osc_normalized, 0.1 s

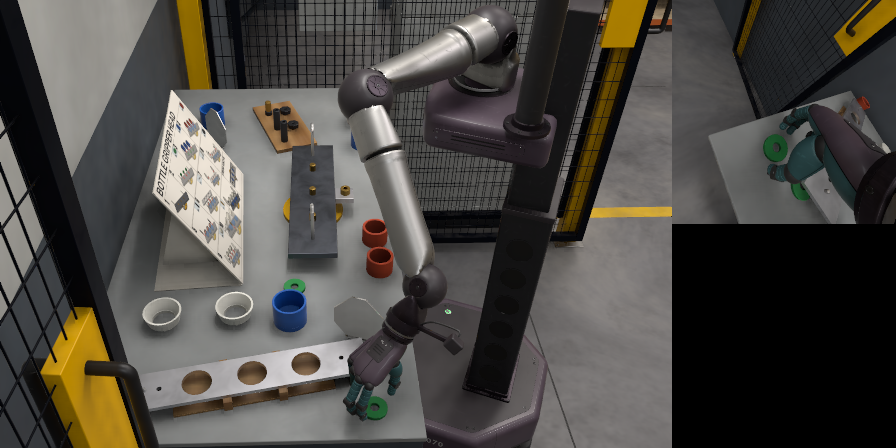R 75 621 27, 0 0 -100, 50 87 0, 60, tips 15 10 124, 24 85 126, 6 84 125, -10 40 66, -21 39 60. Base. Camera -118 1324 1033, 28 -72 -63, -93 -36 0

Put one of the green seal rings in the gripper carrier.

[-0.002, 0.000, -0.007, 0.000, 0.000, 0.000, -0.25, 0.000, 0.000, 0.000, 0.000, 0.000, 0.000, 0.000, 0.000, 0.000, 0.000, 0.000, 0.000, 0.000, 0.000, 0.000, 0.000, 0.000, 0.000]
